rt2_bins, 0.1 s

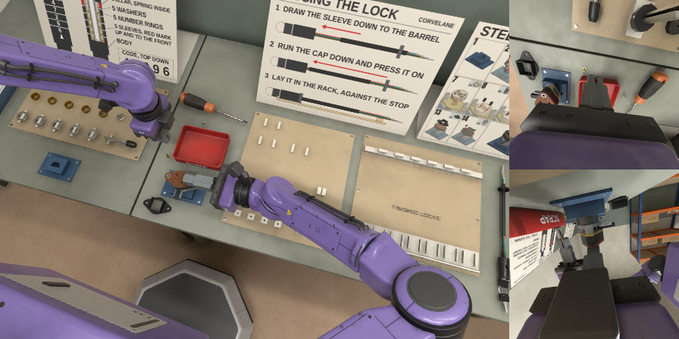R 398 11 85, -7 98 -20, -100 -7 -1, 0. L 482 124 77, -1 0 -100, 100 7 -1, 3. Base. Camera 218 -217 787, 34 13 -93, 34 -94 0

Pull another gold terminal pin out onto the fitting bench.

0 128 128 128 128 128 128 255 128 128 118 128 128 128 255 128 128 128
